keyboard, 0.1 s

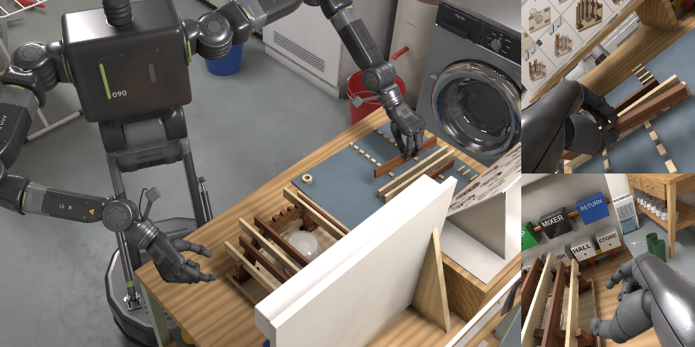R -140 1097 767, 80 57 18, 22 0 -98, 30, tips 15 16 124, 15 78 126, 7 44 74, -10 40 66, -21 39 60. L 372 1166 1179, 15 97 -20, -56 25 79, 3, tips 15 -39 124, 24 -56 126, 6 -57 125, -10 -40 62, -21 -40 56. Base. Camera 2107, -2 72 69, 100 2 0

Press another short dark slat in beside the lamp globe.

L> a12 r9 s13 i1 e4 x3 ring 0 0 -2
